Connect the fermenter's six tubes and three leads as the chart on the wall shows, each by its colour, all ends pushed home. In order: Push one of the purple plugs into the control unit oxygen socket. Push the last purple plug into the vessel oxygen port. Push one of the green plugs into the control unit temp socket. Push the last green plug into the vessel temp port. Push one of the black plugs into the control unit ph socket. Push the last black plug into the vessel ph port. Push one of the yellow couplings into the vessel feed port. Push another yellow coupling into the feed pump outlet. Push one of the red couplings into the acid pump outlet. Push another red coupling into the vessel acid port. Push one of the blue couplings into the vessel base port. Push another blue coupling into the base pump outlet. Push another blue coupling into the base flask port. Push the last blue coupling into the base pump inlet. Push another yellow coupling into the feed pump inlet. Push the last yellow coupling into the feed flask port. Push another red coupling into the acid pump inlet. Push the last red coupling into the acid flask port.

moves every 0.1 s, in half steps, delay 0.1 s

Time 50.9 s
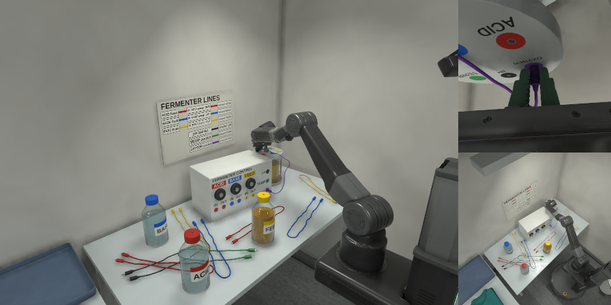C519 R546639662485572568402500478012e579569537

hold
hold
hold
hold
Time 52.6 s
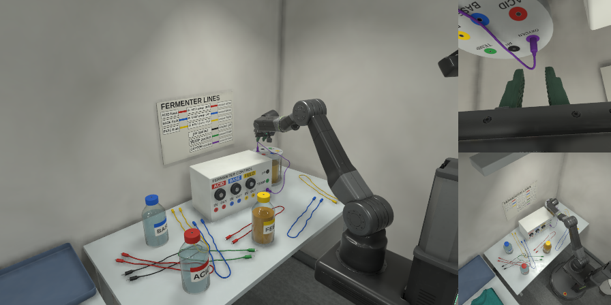C519 R548620651485572568402500478027e583554525

R500492494
hold
hold
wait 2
R500496494500502503500
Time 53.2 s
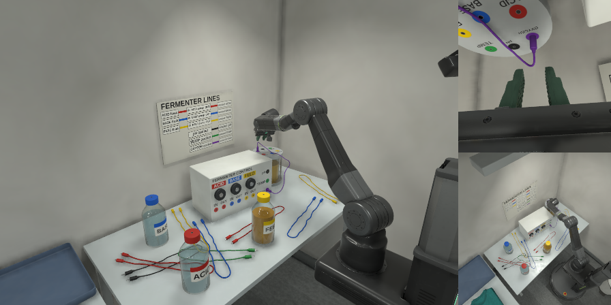C519 R548619650485572568402500478027e583553525

R501496493498506506500
R499498492496508507500
R498498490496510507500
R498496487494514510500
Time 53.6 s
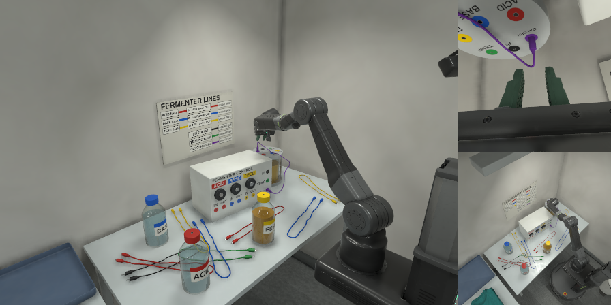C519 R548619649485573567401495484027e583552524

R499496483494516513500
R497496482492518515500
R499496480491522516500
R497496479490524518500
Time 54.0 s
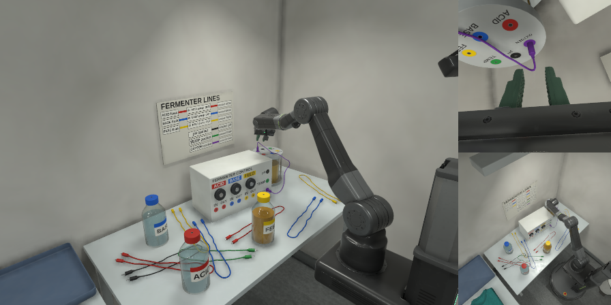C519 R548618646486575565401483499027e583551523

R497496476488526519500
R498494475490530520500
R500496473489534522500
R500496470487536523500
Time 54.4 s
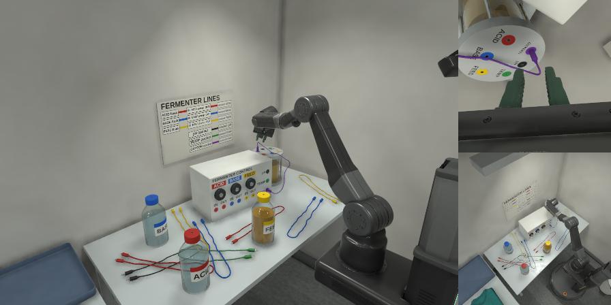C519 R547618640488578561408468523027e583549520

R498494469487538523500
R498492466486540525500
R498494463486544525500
R499494462486546525500
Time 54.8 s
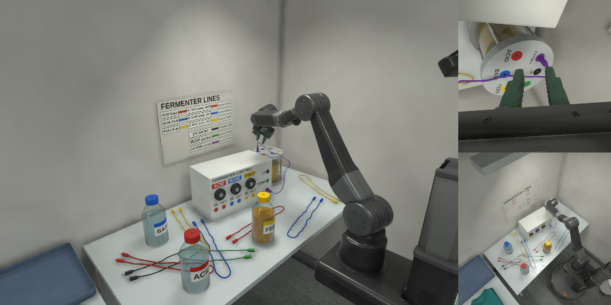C519 R547617633491582556427456553027e583547517

R500492460486548525500
R502492459486552525500
R502492459486554525500
R500492457486556525500
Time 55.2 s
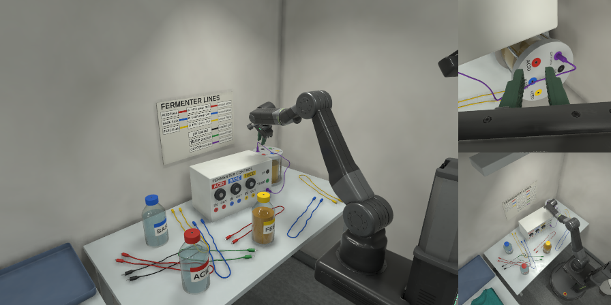C519 R547616625496587550463453580027e583544513

R503492454487558523500
R504490453487560523500
R504488453487562523500
R504490453489562522500
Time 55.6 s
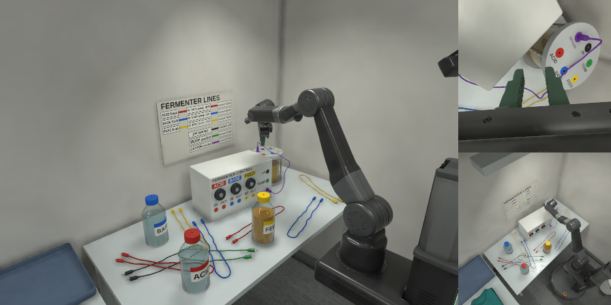C519 R547614615500591542512459590027e583541508

R505490451491564519500
R507488450491566519500
R507486450493566517500
R508486451492568515500
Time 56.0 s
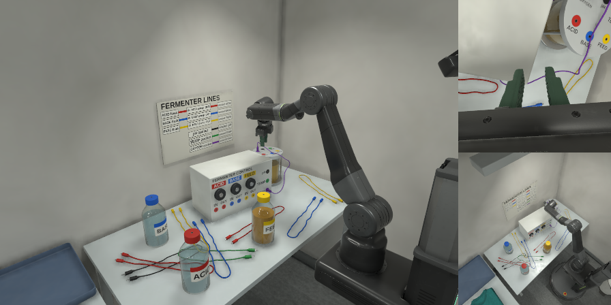C519 R548612605506594534560469574027e584538503

R508488451492568515500
R508486451495568514500
R511484448496568510500
R512486450498566509500
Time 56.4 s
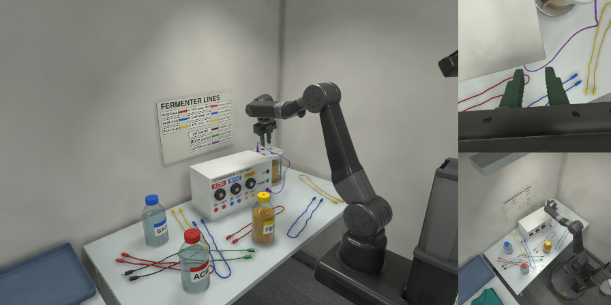C519 R550609594512596526592479534027e585535499

R511486451498566509500
R511484451499566507500
R511484454500564506500
R513484455502564504500
